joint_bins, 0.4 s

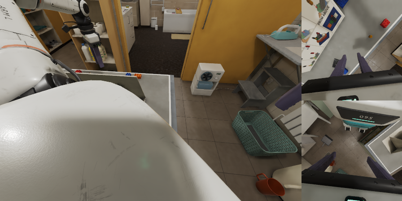R joints 121 14 -66 94 -54 115 -85, 303 -31 392, 0 0 -100, 1 100 0, 128. L joints 16 118 -53 68 130 -72 -41, 217 737 137, -1 0 -100, -8 100 0, 44. Torso joints 403. Base. Head 54 49. Camera 115 64 489, 38 54 -75, 81 -58 0

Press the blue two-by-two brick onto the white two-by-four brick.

128 128 128 128 128 128 128 255 82 119 181 130 122 132 211 89 128 128 128 128 128 128
